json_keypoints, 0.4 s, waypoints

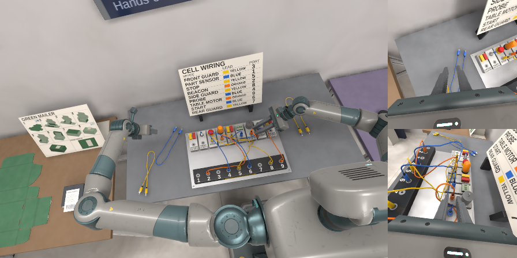R 541 13 74, 0 74 -67, 100 0 0, 23. L 592 553 176, 34 -23 -91, -28 -95 14, 27. Base. Camera 29 250 1163, 47 7 -88, -12 -98 -15
{"right": {"points": [541.3, -75.4, 154.3, 519.2, 13.4, 73.6, 562.7, 13.6, 73.6]}, "left": {"points": [550.3, 580.4, 284.7, 585.1, 530.5, 178.7, 598.0, 574.8, 172.4]}, "base": [0.0, 0.0, 0.000]}

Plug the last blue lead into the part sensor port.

{"right": {"points": [549.5, -149.8, 302.1, 526.7, -67.0, 215.2, 572.6, -72.4, 210.4]}, "left": {"points": [508.8, 546.5, 172.1, 572.0, 475.3, 95.3, 595.7, 515.3, 91.9]}, "base": [0.0, -0.1, 0.000]}
